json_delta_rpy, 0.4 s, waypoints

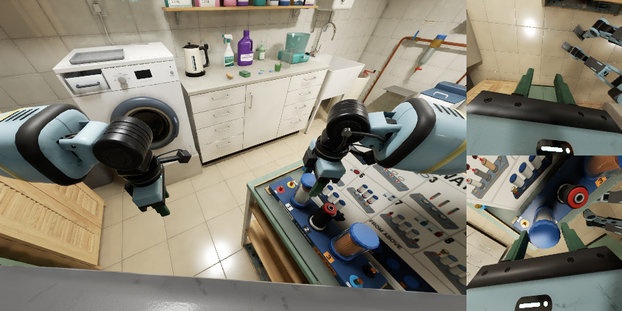R 432 -211 1013, 0 0 -100, -100 6 0, 65. L 343 197 1014, 0 0 -100, -93 -37 0, 42. Base. Head 3 45. Camera 149 4 1396, 71 4 -71, 5 -100 0

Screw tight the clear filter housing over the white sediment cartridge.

{"right": {"position": {"x": -0.2, "y": 0.3, "z": 2.0}, "rotation": {"roll": 0.0, "pitch": 0.0, "yaw": 16.5}, "grip": 0.61}, "left": {"position": {"x": 0.3, "y": 0.2, "z": 0.3}}, "base": {"forward": 0.2, "left": 0.1, "turn_left": 0.0}}
